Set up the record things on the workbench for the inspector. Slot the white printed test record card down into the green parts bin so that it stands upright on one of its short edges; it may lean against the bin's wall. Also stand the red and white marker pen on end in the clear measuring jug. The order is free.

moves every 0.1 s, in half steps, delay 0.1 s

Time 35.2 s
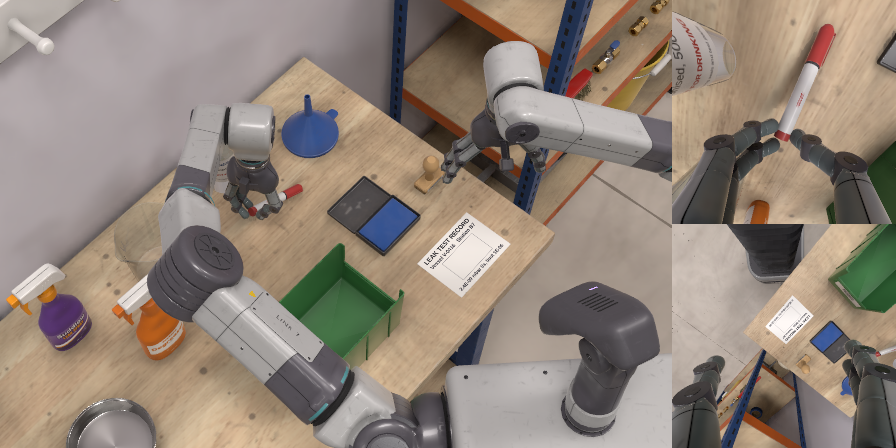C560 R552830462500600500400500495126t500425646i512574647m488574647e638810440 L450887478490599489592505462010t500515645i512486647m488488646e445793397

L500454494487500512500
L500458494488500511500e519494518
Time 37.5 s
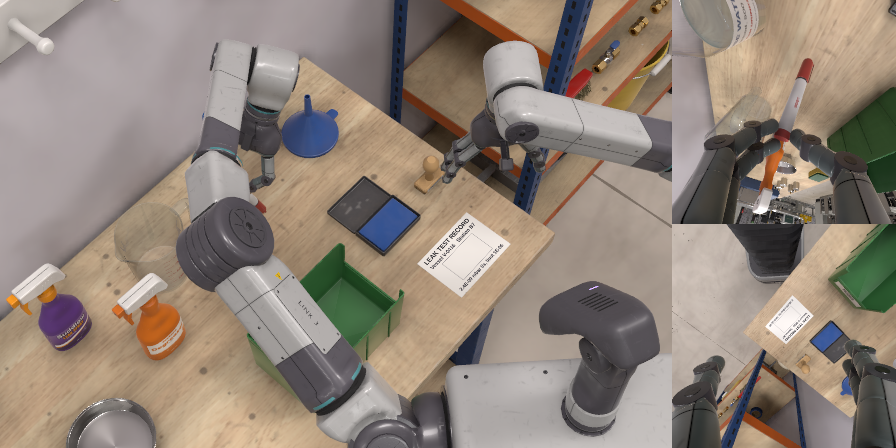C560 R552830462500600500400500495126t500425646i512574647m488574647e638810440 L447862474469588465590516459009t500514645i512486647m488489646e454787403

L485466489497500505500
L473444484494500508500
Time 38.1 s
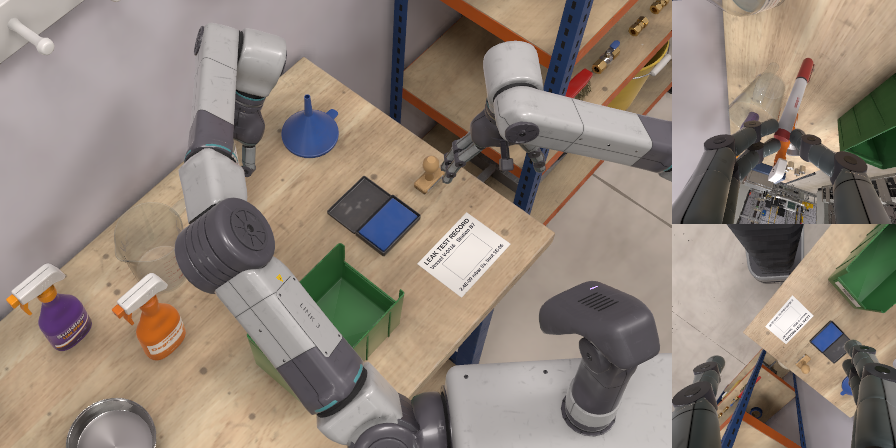C560 R552830462500600500400500494126t500425646i512574647m488574647e638810440 L437844469462583460588520458009t500514645i512486647m488489646e455780399

L434430465491500514500
L424456460489500512500t500497499
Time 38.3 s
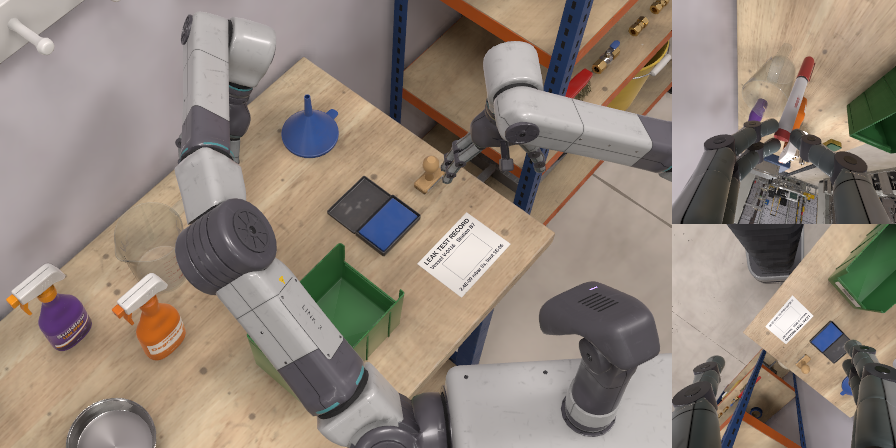C560 R552830462500600500400500494126t500425646i512574647m488574647e638810440 L430836466458580457587523457009t500514645i512486647m488490646e455778396

L415476455489500512500e484506488
L411492454491500514500e478510485
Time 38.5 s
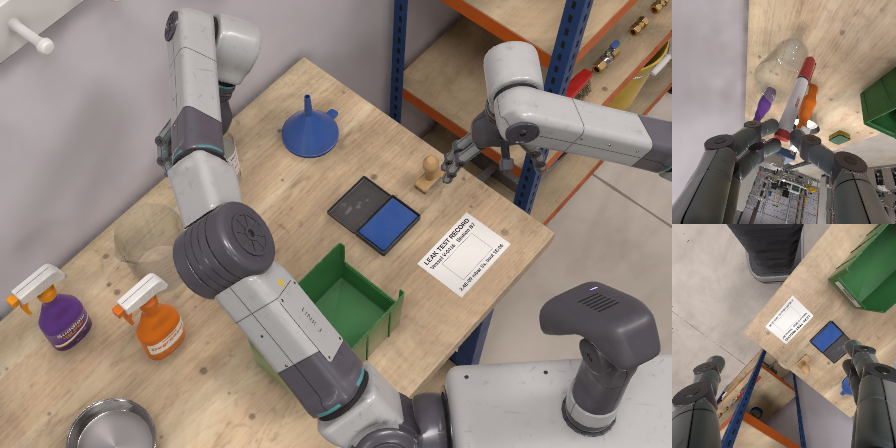C560 R552830462500600500400500495126t500425646i512574647m488574647e638810440 L421832462455577454586525456009t500514645i512486647m488490646e453777394

L415496455491500514500t500498499e482510489
L438496467492500509500
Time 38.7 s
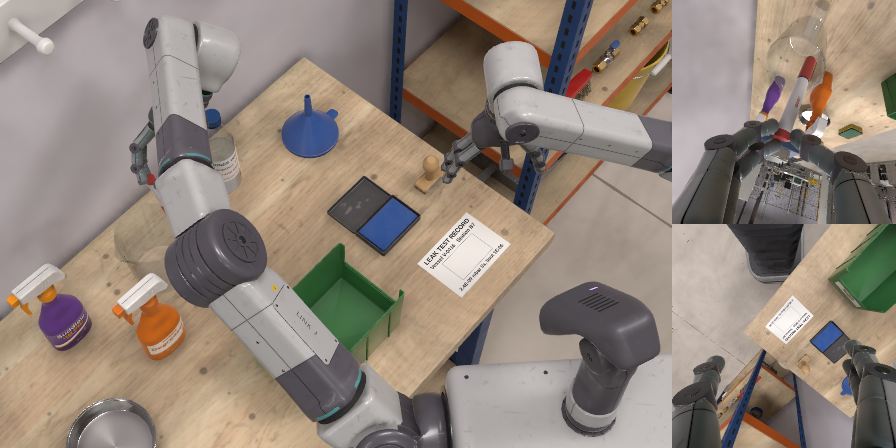C560 R552830462500600500400500495126t500425646i512574647m488574647e638810440 L411832457452573452585527456009t500514645i512486647m488490646e451778391

L462496478495500507500
L482494489
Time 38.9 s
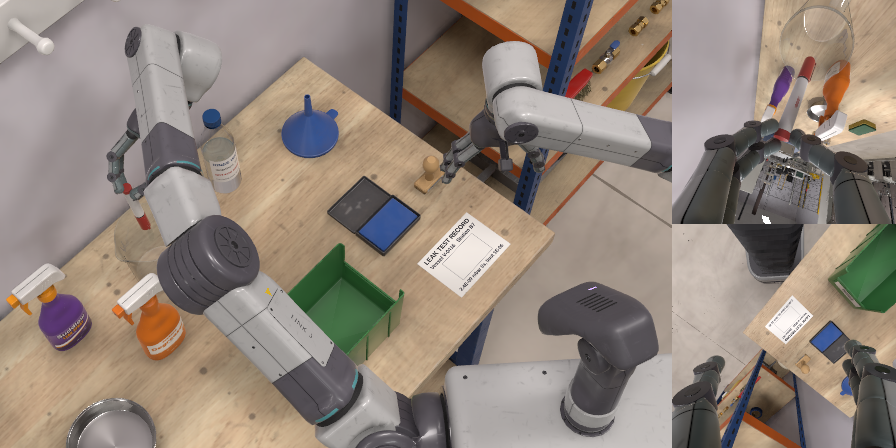C560 R552830462500600500400500494126t500425646i512574647m488574647e638810440 L404832454450570450585528455009t500514645i512486647m488490646e450779391

Lt500497499
hold
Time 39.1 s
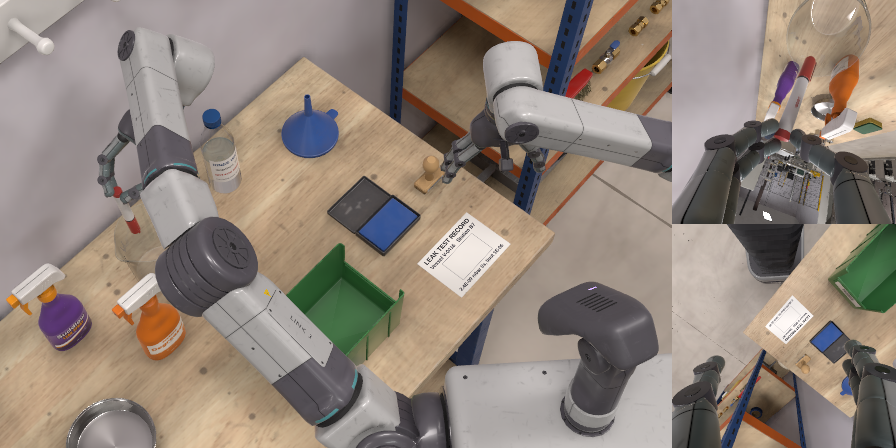C560 R552830462500600500400500495126t500425646i512574647m488574647e638810440 L403831454449569449584529455009t500514645i512487647m488490646e450778391

hold
L502510496
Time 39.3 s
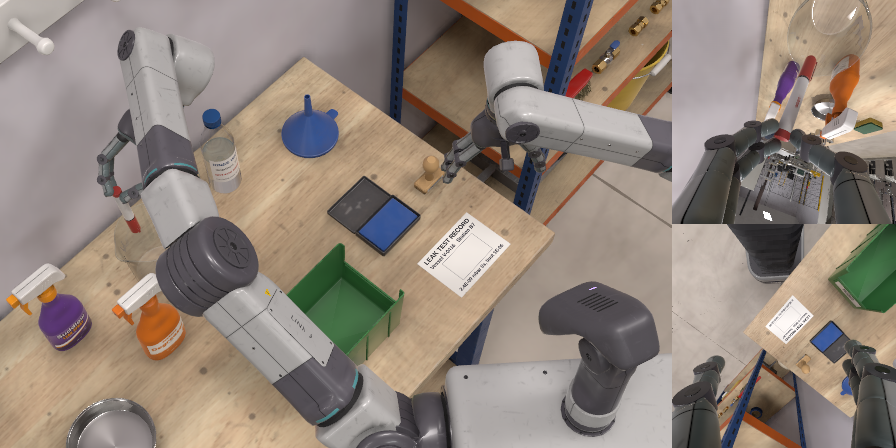C560 R552830462500600500400500494126t500425646i512574647m488574647e638810440 L403831454449569449584529455009t500514645i512486647m488490646e450779391

L502526496
L503550497
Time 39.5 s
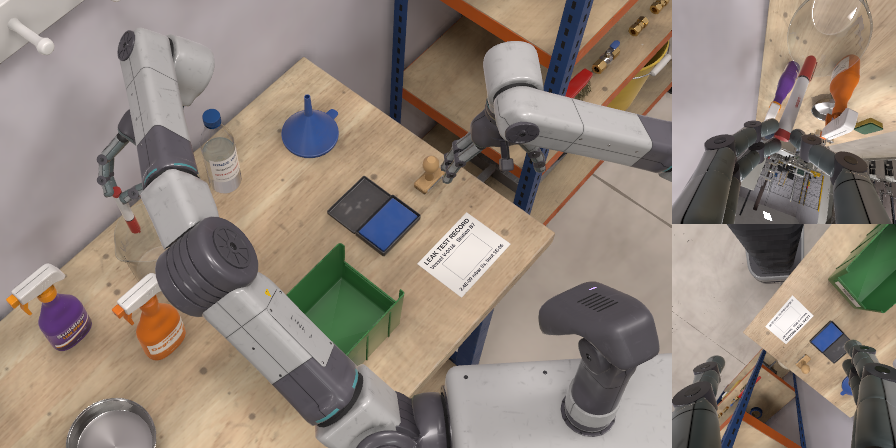C560 R552830462500600500400500494126t500425646i512574647m488574647e638810440 L403833454449569449584529455009t500514645i512486647m488490646e449779391

L503566497500500503500
L503582497
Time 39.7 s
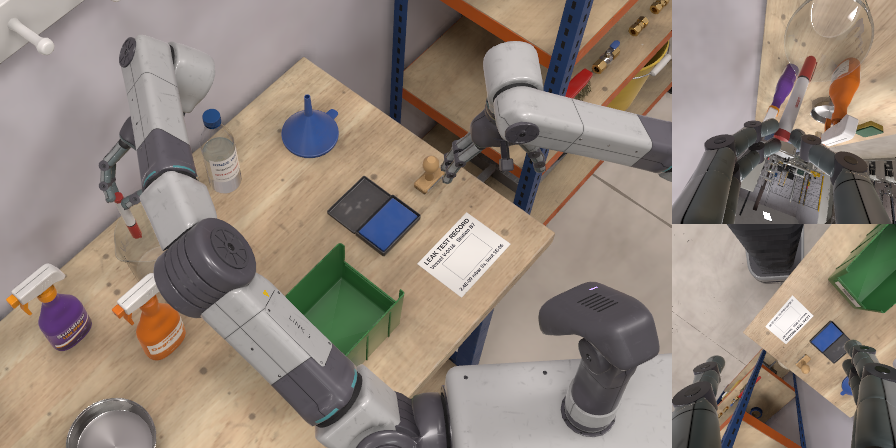C560 R552830462500600500400500495126t500425646i512574647m488574647e638810440 L403840454449569449584529455009t500514645i512486647m488490646e448781392

L503584497
L502586496
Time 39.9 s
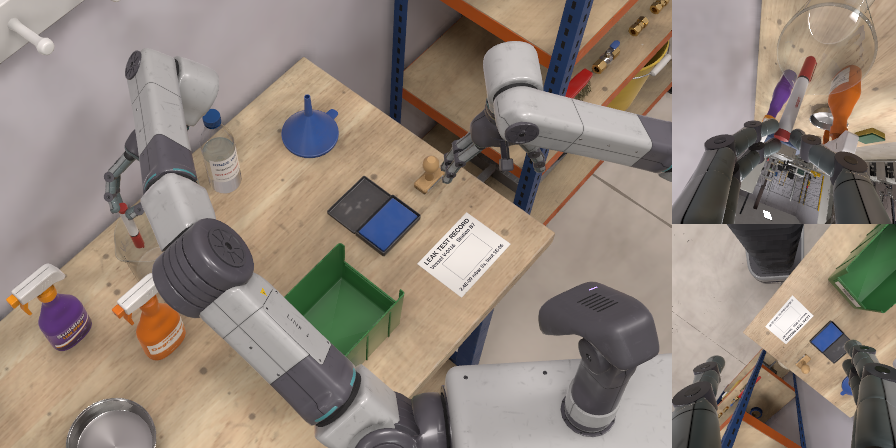C560 R552830462500600500400500495126t500425646i512574647m488574647e638810440 L403849454448568449584530455009t500514645i512486647m488490646e447784393

L502582496501500501500
L503572497
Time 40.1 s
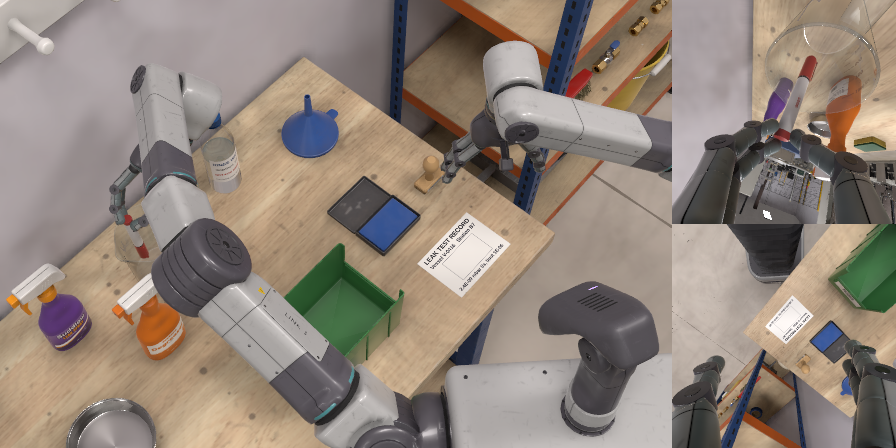C560 R552830462500600500400500494126t500425646i512574647m488574647e638810440 L403858453448568449584530455009t500514645i512486647m488490646e446788395

L503556497
L503536497
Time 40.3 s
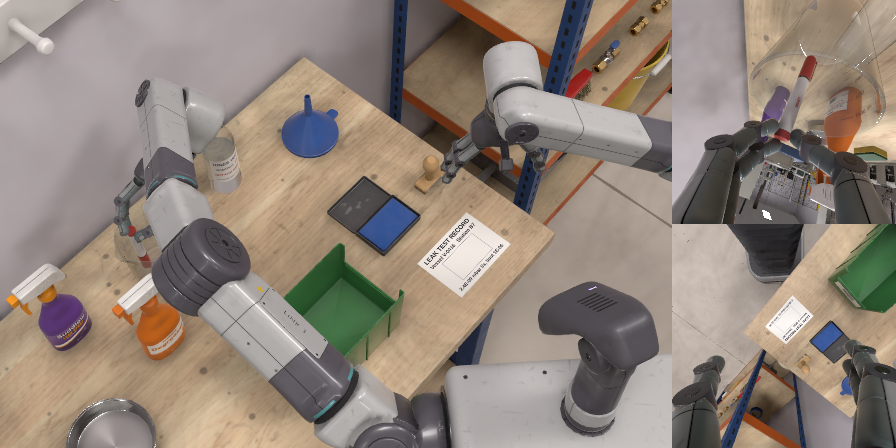C560 R552830462500600500400500494126t500425646i512574647m488574647e638810440 L403866454447568449584531455009t500514645i512486647m488490646e446790397

L503520497e495520510
L503512497
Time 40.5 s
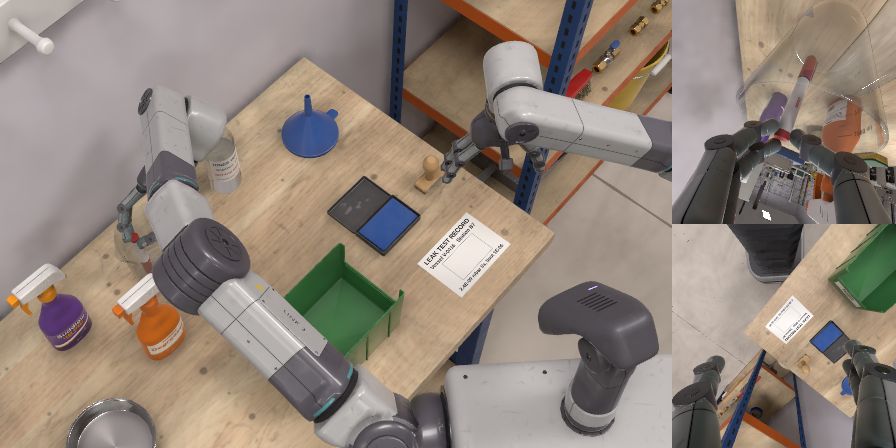C560 R552830462500600500400500494126t500425646i512574647m488574647e638810440 L403870453447568449584531455009t500514645i512486647m488490646e445792397

L502506496
hold
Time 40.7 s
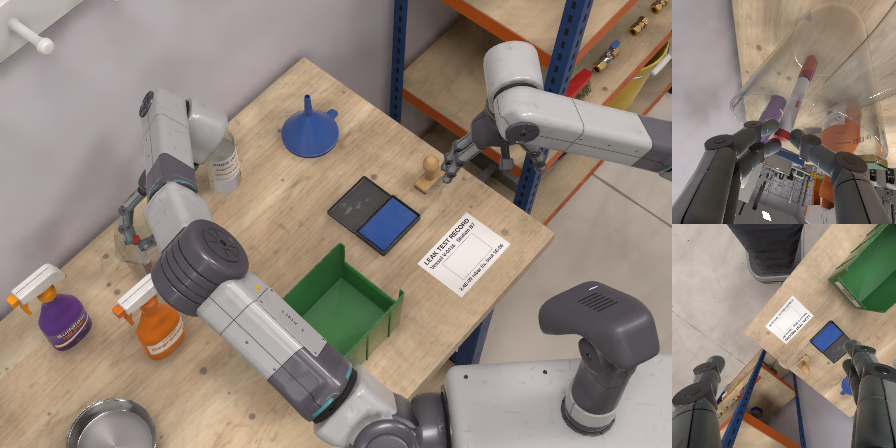C560 R552830462500600500400500494126t500425646i512574647m488574647e638810440 L403871453447568449584531455009t500514645i512486647m488490646e445792397

hold
hold
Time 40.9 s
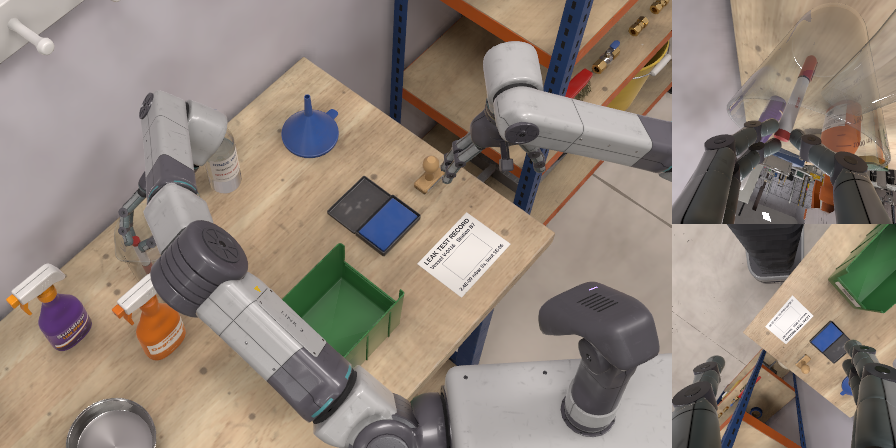C560 R552830462500600500400500495126t500425646i512574647m488574647e638810440 L403872453447568449584531455009t500514645i512486647m488490646e445792397

Lt500499500i500502499
Lt500499500i500501500
L503496497t500501500i500499500m500499500
Lt500502500i500498500m500498500
Lt500503500i500497500m500497500
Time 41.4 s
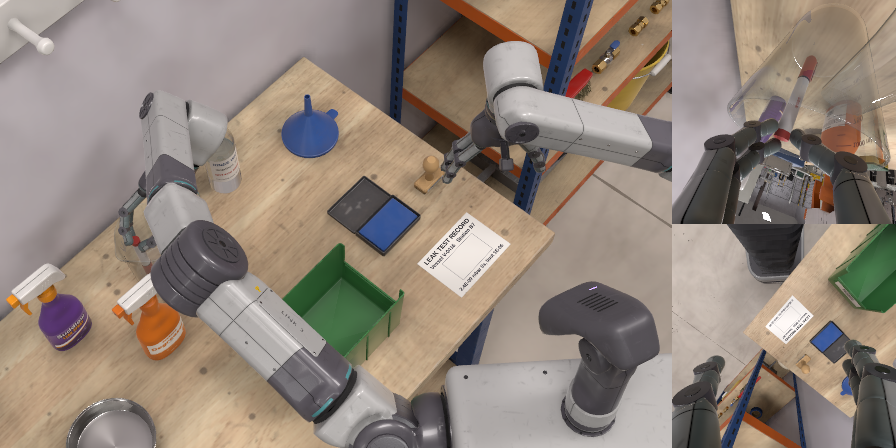C560 R552830462500600500400500495126t500425646i512574647m488574647e638810440 L403872453447568449584531455010t500515645i512485647m488490646e445792397

Lt500503500i500497500m500496500
Lt500504500i500495500m500492501
